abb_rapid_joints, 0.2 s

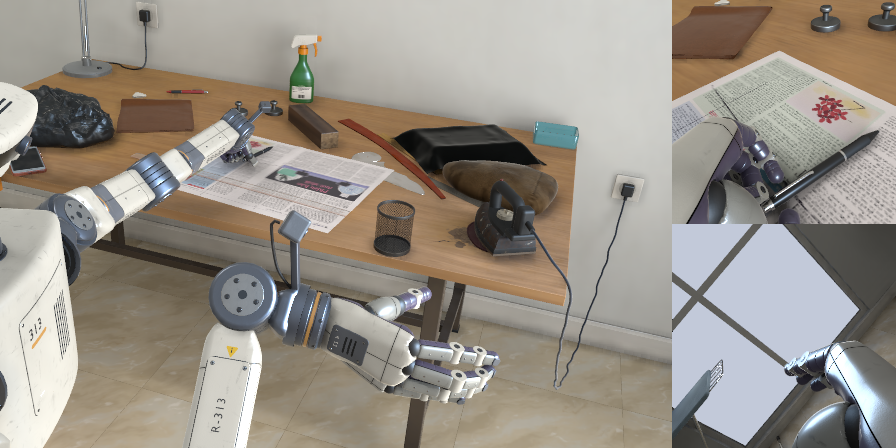R joints 74 32 -37 115 14 -96 134, 639 -180 335, 87 47 -14, 46 -88 -9, 96, tips 15 -12 123, 21 106 124, 4 106 125, -13 107 122, -28 104 102. L joints 40 74 2 26 15 -58 88, 307 992 -2, 37 35 -86, 65 -76 -3, 12, tips 18 -27 106, 18 -66 108, 6 -43 74, -10 -40 66, -21 -39 60. Torso joints 454. Base. Camera 481 -790 784, 4 88 -48, 100 -1 6
T_ROB_R: MoveAbsJ [74.0,31.9,-37.1,115.2,14.1,-95.8,133.7], vmax, fine, tool0;
T_ROB_R: g_MoveTo 96.0;
T_ROB_R: Set_thumb [14.9,-11.9,123.1];
T_ROB_R: Set_index [21.1,105.6,124.2];
T_ROB_R: Set_middle [3.9,106.2,125.3];
T_ROB_R: Set_ring [-12.6,106.7,121.6];
T_ROB_R: Set_little [-28.2,104.4,102.2];
T_ROB_L: MoveAbsJ [39.9,73.8,1.8,26.4,14.6,-58.4,87.9], vmax, fine, tool0;
T_ROB_L: g_MoveTo 12.4;
T_ROB_L: Set_thumb [17.5,-27.4,106.4];
T_ROB_L: Set_index [17.7,-66.4,107.9];
T_ROB_L: Set_middle [6.0,-43.2,74.2];
T_ROB_L: Set_ring [-9.6,-40.2,66.3];
T_ROB_L: Set_little [-21.5,-39.2,60.0];
Set_torso [453.8];
Set_base [0.0,0.0,0.0];

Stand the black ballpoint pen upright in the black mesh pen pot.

T_ROB_L: MoveAbsJ [40.3,73.9,1.6,26.0,14.5,-58.2,87.7], vmax, fine, tool0;
T_ROB_L: g_MoveTo 8.0;
T_ROB_L: Set_thumb [17.5,-30.4,106.4];
T_ROB_L: Set_index [17.6,-61.5,107.9];
T_ROB_L: Set_middle [6.0,-43.2,74.3];
T_ROB_L: Set_ring [-9.7,-40.2,66.4];
T_ROB_L: Set_little [-21.3,-39.2,60.1];
